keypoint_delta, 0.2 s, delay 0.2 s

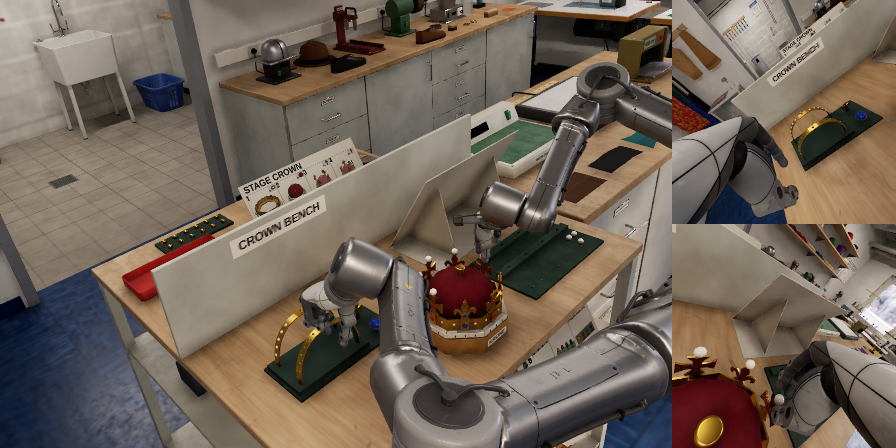R 265 779 1136, -1 100 5, 12 -5 99, 21, tips 16 32 134, 26 69 136, 6 69 136, -11 43 71. L -80 696 800, 0 100 0, 67 0 -74, 16, tips 15 -28 134, 17 -73 135, 7 -47 80, -11 -44 71. Base. Camera 1797, -6 50 86, 99 11 0

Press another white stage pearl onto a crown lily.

R539481527504500502494501494t500500500i500501500m500501500r500500500 L500500500497500503503500496t500500500i500500500m500500499r500500499
